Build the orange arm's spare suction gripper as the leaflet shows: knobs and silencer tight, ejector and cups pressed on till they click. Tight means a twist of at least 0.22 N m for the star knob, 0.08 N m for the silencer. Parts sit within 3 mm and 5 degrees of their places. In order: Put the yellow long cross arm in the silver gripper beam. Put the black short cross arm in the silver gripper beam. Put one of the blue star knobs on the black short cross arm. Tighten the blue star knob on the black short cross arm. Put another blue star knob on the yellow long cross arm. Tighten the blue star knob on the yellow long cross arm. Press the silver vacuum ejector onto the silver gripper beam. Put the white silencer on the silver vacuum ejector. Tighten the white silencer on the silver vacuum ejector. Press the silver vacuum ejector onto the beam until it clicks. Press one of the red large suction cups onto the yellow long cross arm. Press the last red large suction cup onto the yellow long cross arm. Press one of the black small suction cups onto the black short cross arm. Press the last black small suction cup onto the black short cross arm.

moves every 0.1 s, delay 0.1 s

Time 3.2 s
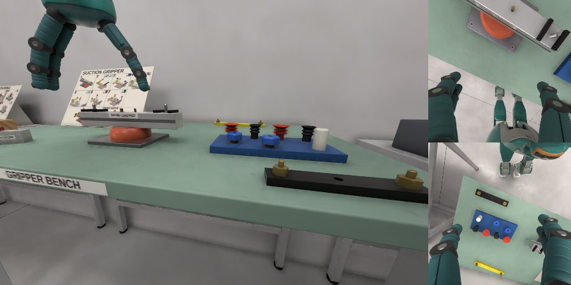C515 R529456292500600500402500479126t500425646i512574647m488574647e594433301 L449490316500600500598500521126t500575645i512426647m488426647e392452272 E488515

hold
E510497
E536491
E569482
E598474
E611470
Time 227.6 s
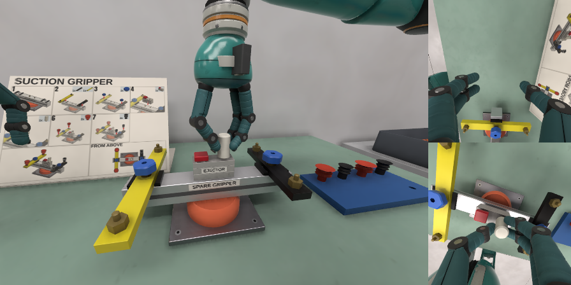C520 R507523311500600500589500546012t500486645i512515647m488515646e582471315 L426520298500600500484500599069t500544645i512457647m488457647e390467233 E476520

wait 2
Rt500506497i500495498m500496498
Rt500501500i500499500m500499500
Rt500499500i500501500m500502500
Rt500497500i500503500m500503500
Rt500496500i500504500m500504500
Rt500493500i500507500m500507500
Rt500494500i500505500
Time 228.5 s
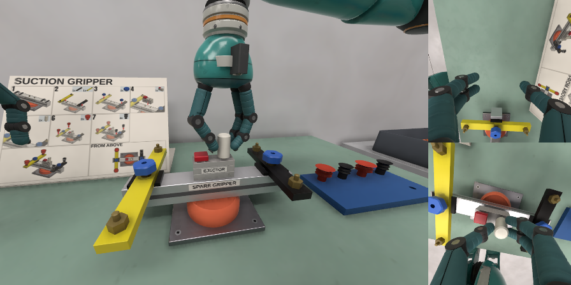C520 R507523311500600500590500545020t500482646i512519647m488519646e582471315 L426520298500600500484500599069t500544645i512457647m488457647e390467233 E476520

Rm500503501
hold
hold
R500500499500494500500
R500500499500483500500
R500500499500470500500
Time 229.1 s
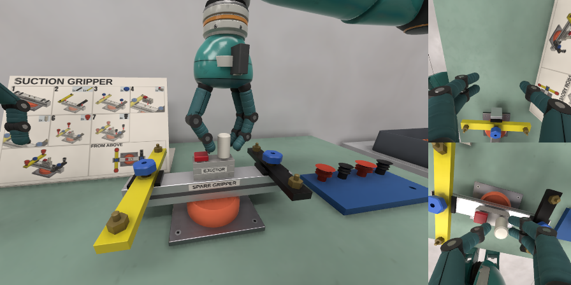C520 R507523311500600500586500551029t500477646i512523647m488523647e582471315 L426520298500600500484500599069t500544645i512457647m488457647e390467233 E476520

R501500499500457500500
R501500499500448500500
R501500499500445500500e501499500
R501500499500445500500
R501500500500446500500
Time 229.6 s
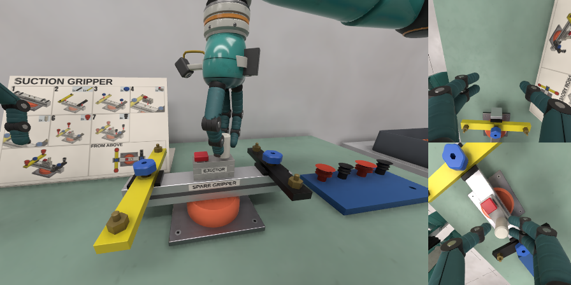C520 R507523310500600500528500596029t500477646i512523647m488523647e582472315 L426520298500600500484500599069t500544645i512457647m488457647e390467233 E476520

R501500500500446500500
R501501500500445500500
R501500501500445500500
R501500501500446500500
R501500501500445500500e501499500
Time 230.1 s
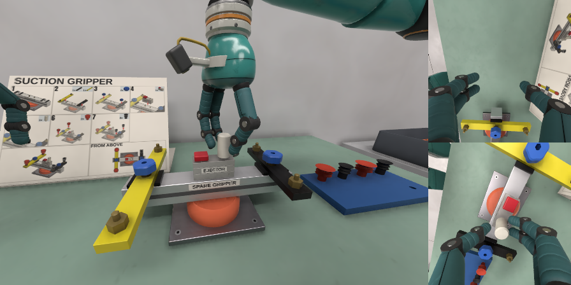C520 R508523310500600500426500567029t500477646i512523647m488523647e582473315 L426520298500600500484500599069t500544645i512457647m488457647e390467233 E476520

R501500501500445500500
R500500502500445500500
R500500502500446500500
R500500501500445500500
R500500501500445500500
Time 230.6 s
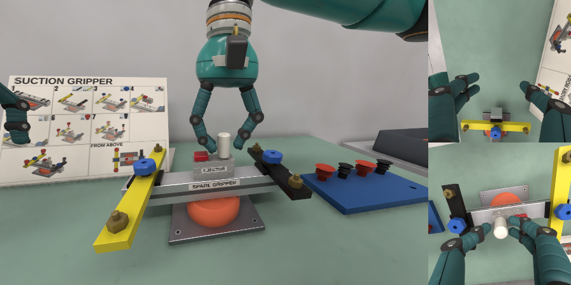C520 R508523311500600500404500472029t500477646i512523647m488523647e582474315 L426520298500600500484500599069t500544645i512457647m488457647e390467233 E476520

R499500501500446500500
R499500501500446500500e499498500
R499500501500445500500
R499499501501445500500
R499500500500445500500
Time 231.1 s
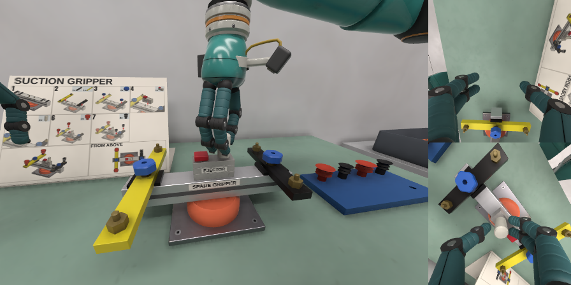C520 R508523312500600500464500407029t500477646i512523647m488523647e582474315 L426520298500600500484500599069t500544645i512457647m488457647e390467233 E476520

R499500500500446500500
R499500499500445500500
R499500499500446500500
R499500499500445500500
R499501500500445500500e500498500
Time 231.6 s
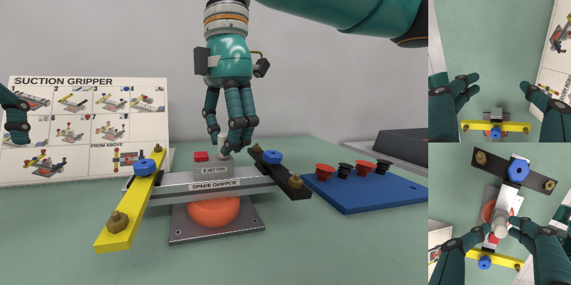C520 R507523311500600500560500420029t500477646i512523647m488523647e581475316 L426520298500600500484500599069t500544645i512457647m488457647e390467233 E476520

R500501499500452500500
R500500499500463500500
R500500499500476500500
R500500500500489500500
hold
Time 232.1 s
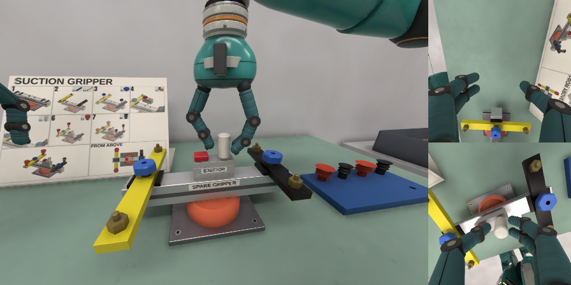C520 R507523311500600500599500485029t500477646i512523647m488523647e581475316 L426520298500600500484500599069t500544645i512457647m488457647e390467233 E476520

hold
Rt500505500i500495500m500495500
Ri500494500m500494500
Rt500505500m500494500
Rt500505500i500494500m500494500
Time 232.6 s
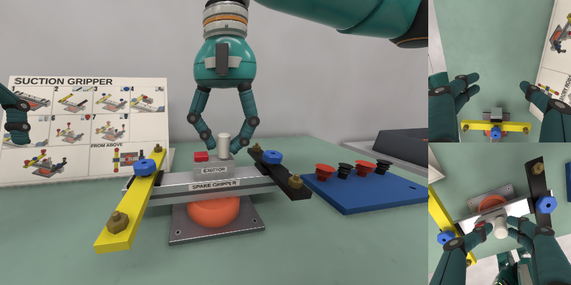C520 R507523311500600500599500487021t500481646i512519647m488518647e581475316 L426520298500600500484500599069t500544645i512457647m488457647e390467233 E476520

Rt500505500i500494500m500494500
Rt500505500i500494500m500494500
Rt500503499i500497499m500497499
Rt500508497i500494497m500494497
Rt500512494i500491495m500490495
Rt500514494i500490496m500489496
Rt500514494i500489496m500489496
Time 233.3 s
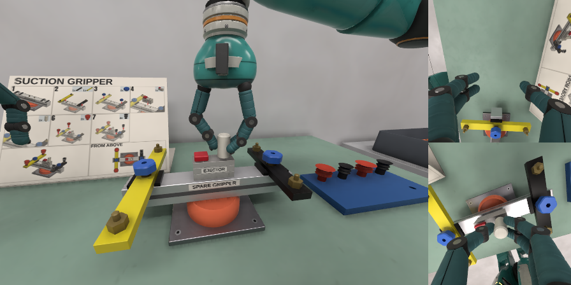C520 R507523311500600500599500487013t500484646i512514647m488514647e581475316 L426520298500600500484500599069t500544645i512457647m488457647e390467233 E476520

R500499500
R500499500500502500500
R500499500500510500500
R500499500500520500500
R500499500500533500500
